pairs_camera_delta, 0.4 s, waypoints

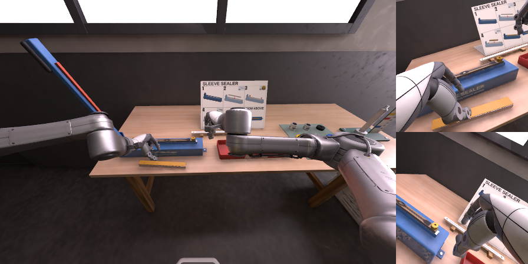R 43 -4 617, -21 57 79, -18 -82 54, 14, tips 16 29 122, 18 72 124, 7 47 80, -11 43 71. L -187 95 601, 39 65 65, 3 70 -72, 23, tips 14 -23 134, 17 -78 135, 7 -47 80, -11 -44 71. Base. Head 0 40. Camera 552, 0 -76 -65

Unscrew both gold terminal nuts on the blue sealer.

R: position x=-26 y=+1 z=+13 rotation rx=-6.3 ry=+10.1 rz=+3.9 grip=-1 thumb thumb_x=+0 thumb_y=+0 thumb_z=+0 index index_x=+0 index_y=+0 index_z=+0 middle middle_x=+0 middle_y=+0 middle_z=+0 ring ring_x=+0 ring_y=+0 ring_z=-1 | L: position x=-41 y=-48 z=-11 rotation rx=+2.5 ry=-2.5 rz=+8.2 grip=-1 thumb thumb_x=+0 thumb_y=+0 thumb_z=+0 index index_x=-1 index_y=+0 index_z=+0 middle middle_x=+0 middle_y=+0 middle_z=+0 ring ring_x=+0 ring_y=+0 ring_z=+0 | base forward=+0 left=+0 turn_left=+0.0
